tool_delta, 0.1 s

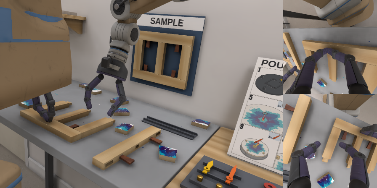R -98 230 605, -22 92 -31, -95 -12 29, 51, tips 0 -34 145, 0 34 147. L -251 275 602, 36 90 -24, -74 43 52, 0, tips 0 0 142, 0 -8 146. Base. Camera 1125, 3 28 96, 99 -10 0

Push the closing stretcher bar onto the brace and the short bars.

R502481498501498455501t500500501i500501500 L501503509499500500500t500476485i500543468 B500500500
